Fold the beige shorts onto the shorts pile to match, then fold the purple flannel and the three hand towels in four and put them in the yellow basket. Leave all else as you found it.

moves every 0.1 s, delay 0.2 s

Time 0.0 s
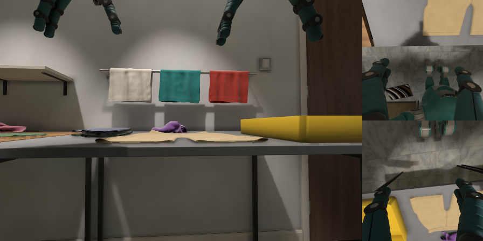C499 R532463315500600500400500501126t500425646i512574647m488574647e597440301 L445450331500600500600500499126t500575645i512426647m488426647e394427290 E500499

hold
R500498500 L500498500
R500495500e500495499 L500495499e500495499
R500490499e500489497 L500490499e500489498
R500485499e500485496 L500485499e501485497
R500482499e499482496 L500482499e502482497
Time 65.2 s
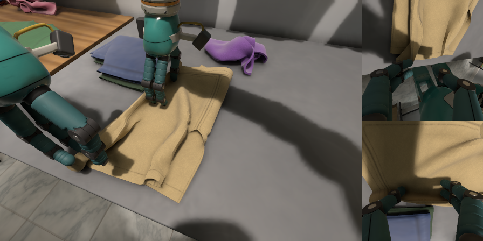C552 R489560322499600498465498406070t500457645i512543647m488545647e542481274 L465549275530592475588464470040t500529646i512472646m488473646e392447303 E520552

L497500493497500500500
Rm500496500 L497500494
Rt500497501
Rm500494500
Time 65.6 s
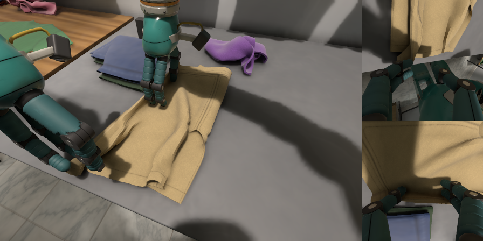C552 R489560322498600498465498406071t500457645i512544647m488546647e542481274 L464549273531591473588462471039t500529646i512473646m488473646e391447303 E520552

Li500498500
Rt500496500m500493500
Rt500501500i500498500m500497500 Li500498501
Rt500506499i500495500m500494500 L498500496498500500500
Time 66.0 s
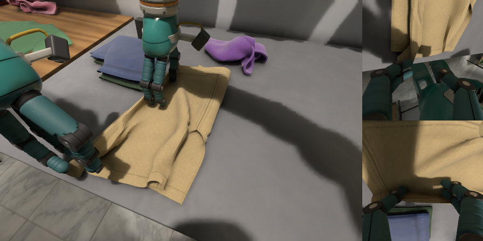C552 R488560322498600498465498406071t500457646i512544647m488547647e542481274 L464549273531591472587461471039t500529646i512473646m488473646e390447303 E520552

Rt500512499i500491500m500491500 L497500495497500500500e496502498
Rt500509499 L496500494496500500500e494503497
Rt500505500 L495499493495500500500e494503496
Rt500501500 L495499493494500500500i500498500e494502496
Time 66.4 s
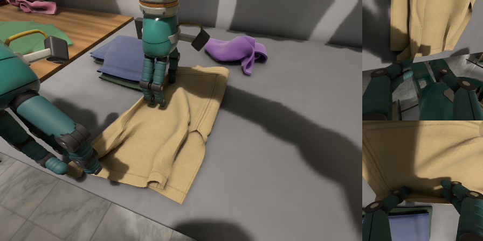C552 R488561322498600498465498406066t500463645i512544646m488547646e542481274 L464549272532590471587460471040t500529646i512472647m488473646e390448302 E520552

Rt500499500i500493500m500491500 L495499493494500500500e495503496
Rt500498500m500492500 L494499492494501500500e496501497
Rt500497500i500494500 L494499491494501501500i500497500
Rt500497501 L494499491493500501500
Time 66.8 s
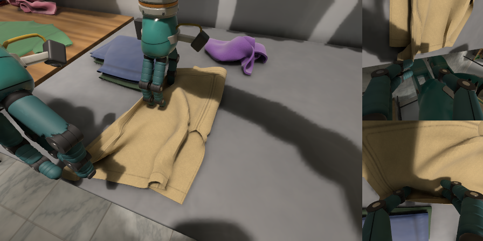C552 R488561322498600498465497406061t500467645i512543646m488548646e542481274 L462549271533588465586457473039t500529646i512473647m488473646e387449301 E520552

Rt500497501m500491501 L494499491493500500500
Rt500496501i500492501 L493499490494500500500i500496500
L493499489494500501500i500495500
Rm500489500 L493499489493500501500
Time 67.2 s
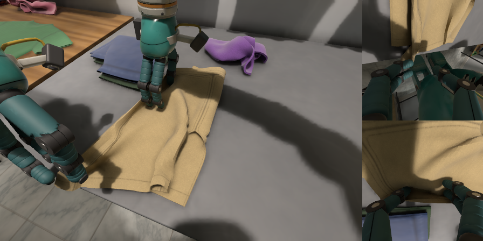C552 R488561321498600498465497406065t500467644i512547646m488551646e542481274 L461548269534585460585454475039t500529646i512474646m488473646e386449300 E520552

L494499489493500501500
L494499489494501501500i500494501
L494499490494501501500
hold
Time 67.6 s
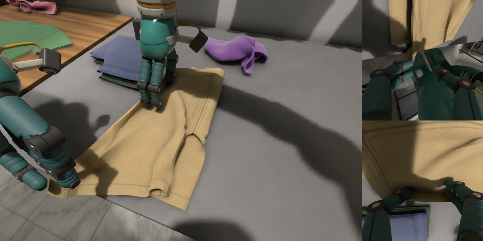C552 R487561321498600498465497406066t500468644i512551646m488552646e542481274 L460547268535582455584451477039t500529646i512474646m488473646e384450298 E520552

R507509506 Li500494502
Li500493502
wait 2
L497500492t500502500i500492501m500498500
L498500491t500504500i500489501m500495500
L498499491t500506500i500486501m500494500
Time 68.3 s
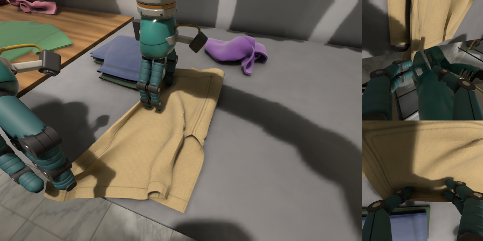C552 R487561321498600498465497406065t500470644i512552646m488551646e542482274 L460547267535581453584450477040t500529646i512472647m488473646e383450298 E520552

L499498490t500504500i500488501m500496500
L500497490t500509500i500482500m500491500
L500497490t500504500i500486500m500496500
L500497489t500511500i500478498m500489500
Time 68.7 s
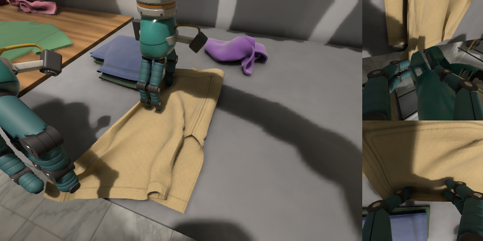C552 R487561321498600498465497406064t500470644i512552646m488551646e542482274 L461547267535581453583450477050t500534646i512466647m488468646e384450299 E520552

L501496488t500504500i500485499m500496500
L501496488t500511500i500478498m500489500
L500497489t500504500i500486499m500495500
L500497489t500511500i500479497m500488500
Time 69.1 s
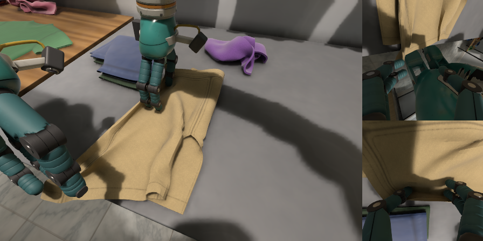C552 R487561321498600497465497406064t500470644i512553646m488551646e542482274 L463545265535581453583450476069t500543646i512454646m488459646e385450300 E520552

L500497489496498503500t500505500i500487498m500495500
L499497489t500512500i500480497m500488500
L499497489t500504500i500488498m500496500
L498498489t500511500i500482497m500489500e505498503
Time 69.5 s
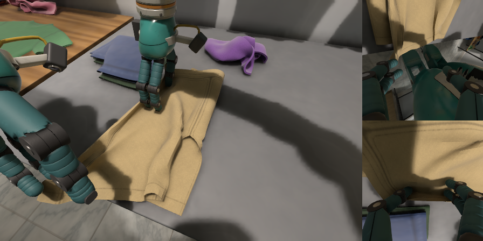C552 R487561321498600497465497406064t500471644i512553646m488551646e542482274 L465544264535581453583450475089t500551646i512442645m488450647e387449301 E520552

L497499490i500485497
hold
Li500491498
Li500494499
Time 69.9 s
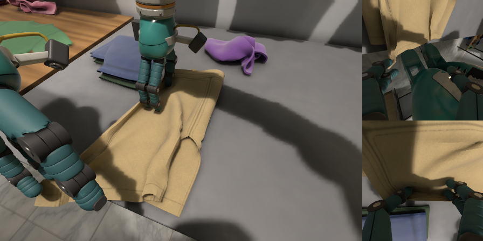C552 R487561321498600497465497406064t500471644i512554646m488551646e542482274 L467543264536581453582449475109t500561646i512431645m488440647e389448302 E520552

Li500496499
Lt500499500i500502501
L493501493496498504500i500506501
L491501494497499503500t500497500i500506501m500502500
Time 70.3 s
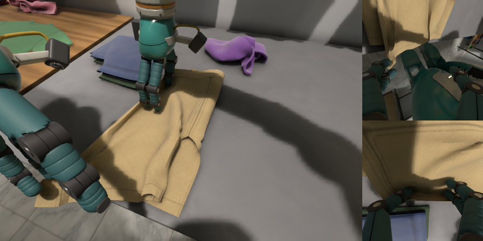C552 R487561321498600497465497406065t500471644i512554646m488551646e542482274 L467543264536581453582449474113t500564646i512430646m488438647e389448302 E520552

L489501497499500502500i500504500
L488501500501502502500m500502500
L488501502502504501500t500486501i500509501m500512501
L488501504503506500500t500498500i500503500m500504500
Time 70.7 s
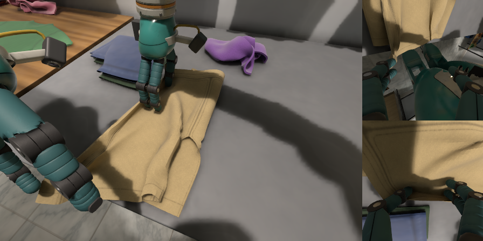C552 R487561321498600497465497406065t500471644i512554646m488551646e542482274 L465543264535582454581449470105t500562646i512440647m488439647e387448301 E520552

L487501505504507499500t500499499i500502499m500504499
R508510506 L488501506505506499500t500502499i500501499m500502499
L489501507505507499500t500499499i500502499
L489501508505507499500t500497500i500504500m500505500
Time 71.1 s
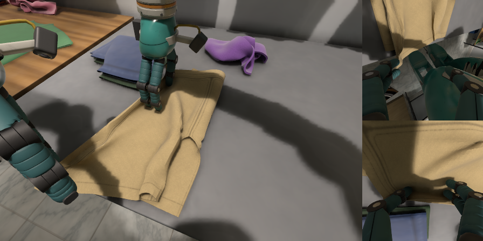C552 R487561321498600498465497406065t500470644i512554646m488550646e542482274 L461543267533584458575449458094t500556646i512446648m488445647e383447297 E520552

L489502508506507498500t500495500i500504500
L489502508506508498500i500504500m500505500
L489502508506509498500t500496500i500503500
L490502508507510498500t500497500i500503500m500503500
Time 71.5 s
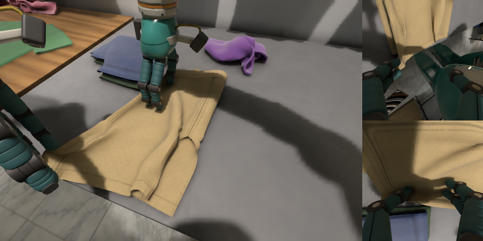C552 R488561321498600498465497406065t500469644i512552646m488548646e542482274 L457544271532587462569451446090t500555645i512448647m488449646e380446294 E520552

L491501508507511498500t500497500
L491501508506512499500t500497500i500503500m500502500
L491502508507513499500t500498500i500500499
L491502508507514498500t500491500i500507500m500508500
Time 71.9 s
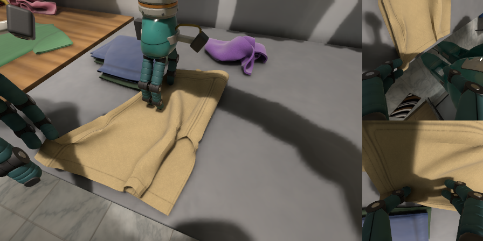C552 R488561322498600498465497406064t500467644i512551646m488546646e542482274 L453544274531589467555455430081t500550646i512452647m488453646e376445290 E520552

L491502508507514498500t500498500i500502500m500502500
L491502508507513499500t500495500i500506500m500505500e497497496
L492502508507513499500t500484498i500515499m500514499e498496497
L492502508507513498500t500501500i500500499m500501500e498497496
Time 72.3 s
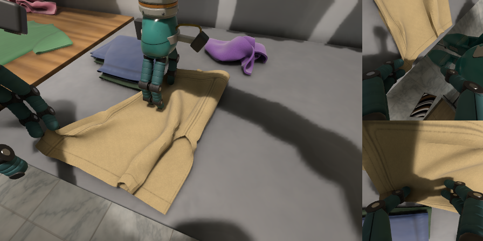C552 R488561322498600498465497406064t500467644i512550646m488545646e542482274 L449545278527592471538462416071t500544646i512455647m488457646e375445288 E520552

L492502507507513498500t500502500i500499500m500497500
L492502507507513498500t500506501i500496500m500494501
L493501507507513498500t500502500i500499500m500497500
R505510503 L493502507507513498500m500501500
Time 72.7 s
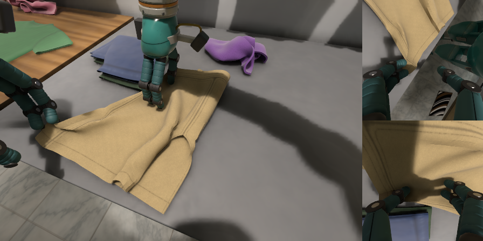C552 R488561322498600498465498406064t500466645i512550646m488544646e542481275 L445546281525594476518471406064t500541645i512458647m488462646e374444287 E520552

L494501507507514498500t500496500i500503500m500504500
L494501507507514499500t500499500m500501500
L495501507506513499500t500494500i500505500m500504500
L495501507505514499500t500501500i500503500m500499500
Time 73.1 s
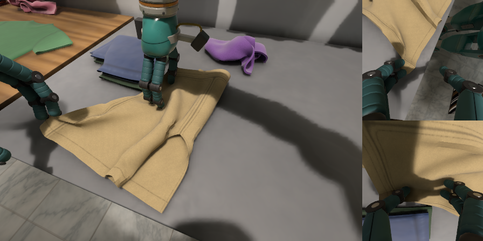C552 R488561322498600498465498406063t500466645i512549646m488543646e542481275 L442546283524595481497481402067t500542646i512457647m488460647e372444284 E520552

L495501507505514500500
L496500507504514500500t500502500i500503500m500499500
L496500507504514500500i500504499
L496500508505515501500
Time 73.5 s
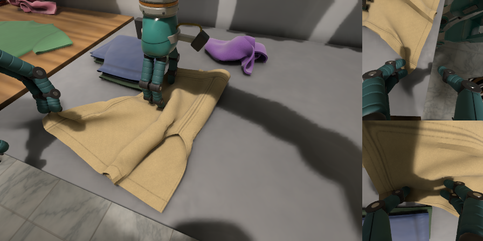C552 R488561322498600498465498406063t500466645i512549646m488543646e542481275 L440547286521597485475490404063t500540646i512458647m488461647e371443283 E520552

L496500508505515501500i500504499
L497501508504514500500t500499500i500502500
L497501508504514500500i500503500
L497501507504515500500
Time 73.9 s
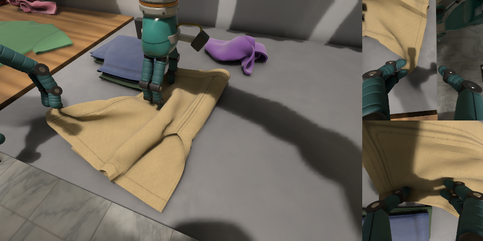C552 R488561322498600498465498406063t500466645i512549646m488543646e542481275 L438547289517598487454496411064t500541646i512460646m488461647e371443283 E520552

L497500507505515500500
L497500508505514500500i500501500e502497501
L497500508504514500500i500503500m500501500
L498500508504515500500i500504500
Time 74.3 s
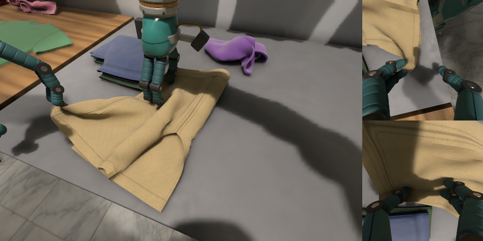C552 R488561322498600498465498406063t500466645i512549646m488543646e542481275 L437547292515598490435502424063t500540646i512459647m488461647e371443283 E520552

R504510502 L498501506504514500500i500505500
L499501507505514500500t500499500i500504500
L499500507504513500500t500496500m500503500
L499500505503511500500t500499500i500502500m500501500
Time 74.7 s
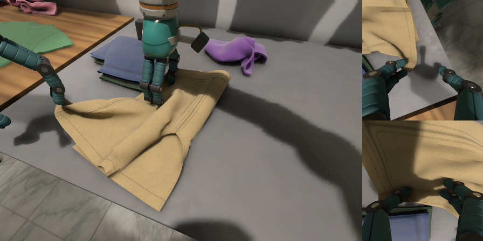C552 R488561322498600498465498406063t500465645i512548646m488542646e542482274 L436547295513599493420507441063t500540646i512460647m488461647e372443284 E520552

L499500505503508500500
L499500504502506500500i500503499m500499500
hold
Li500504499
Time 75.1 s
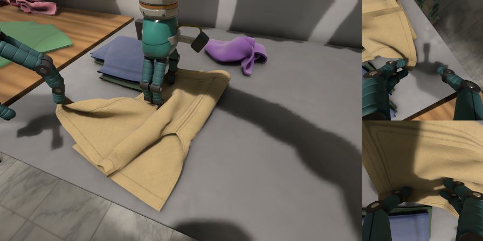C552 R488561322498600498465498406063t500465645i512548646m488542646e542482274 L436547297512599497411510456060t500538646i512459647m488463647e372443284 E520552

hold
Li500505500
hold
L499500500
L498500499499499500500i500505499
L497499499499497500500
L496499499499497499500i500505499
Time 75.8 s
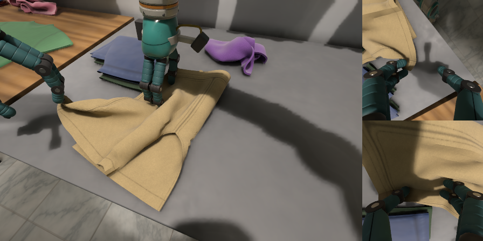C552 R488561322498600498465498406063t500465645i512548646m488542646e542482274 L435547298512599497410510458060t500539646i512461647m488462647e372443283 E520552

L495498499498497499500i500505499
L495498498498497500500i500506499
L495498498499497499500
L494499498499496499500i500508499
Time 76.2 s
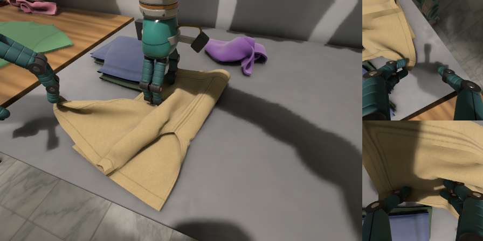C552 R488561322498600498465498406063t500465645i512548646m488542646e542482274 L434547297513599496411510455060t500539646i512460647m488462647e370443281 E520552

L494499498498496499500
L494499498498497500500i500510499
L494499498498497500500i500512499
L493498497498496499500i500514499
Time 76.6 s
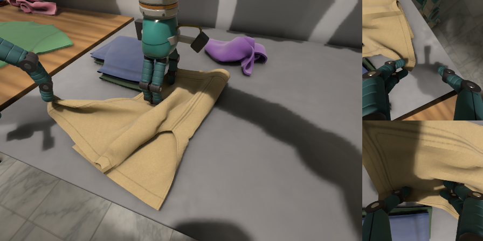C552 R488561322498600498465498407063t500465645i512548646m488542646e541482274 L432546295515599495414511449062t500539646i512457647m488462647e368443277 E520552

L493498498498496499500i500515498
L493499498499497500500i500517498
L492498497499497500500i500519497
L492498497498496499500i500521497
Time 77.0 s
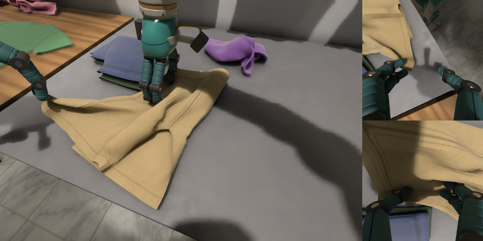C552 R488561322498600498464498407063t500465645i512549646m488542646e541482274 L430545294517598493417510445063t500539646i512455647m488462647e366442274 E520552

L492498497498496499500i500523496
L491498497498496500500i500524496
L492499497498497500500i500526495
L493499498499498500500i500528495
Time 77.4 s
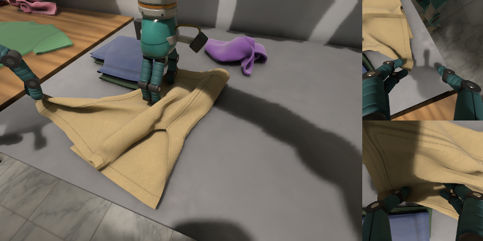C552 R487561322497600498464497407064t500465645i512549646m488542646e541482274 L428544293518598492420510441064t500539646i512454647m488462647e364442271 E520552

Li500529494
Li500531494
Li500532493
Li500533492
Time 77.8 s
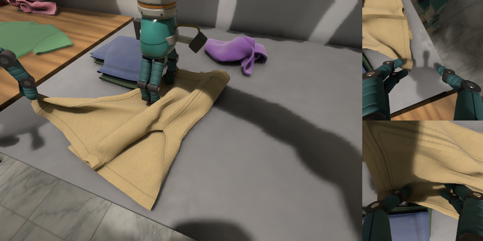C552 R487561322497600498464497407065t500465645i512549646m488543646e541482274 L427544293519598492421510439064t500539646i512454647m488462647e363442269 E520552

Li500534492
Li500534491
Li500534491
Li500534490
hold
Li500533490
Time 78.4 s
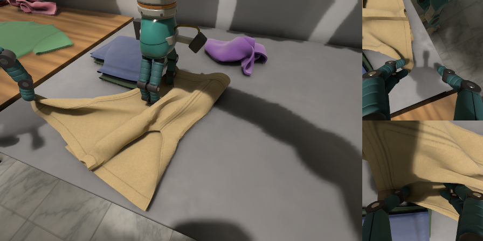C552 R487561322497600498464497407064t500466645i512549646m488543646e541482274 L428544293519598492421510439061t500539646i512460647m488462647e364442269 E520552

Li500533490
Li500533490
Li500533490
Li500533490
Li500533490
Li500533490
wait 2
L496501499500499501500i500533489
L498502500500499503500
L501504501500500504500
L504505502501501505500i500531490
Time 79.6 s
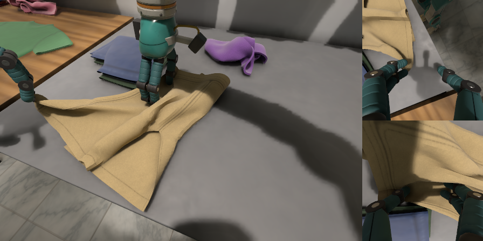C552 R487561322497600498464497407063t500466645i512549646m488544646e541482274 L428544293518598492422510439059t500539646i512462647m488462647e364442270 E520552

L505507503502501506500
L506508504502501507500i500525491
L506509504501502507500i500522492
L506510503501502507500i500517494
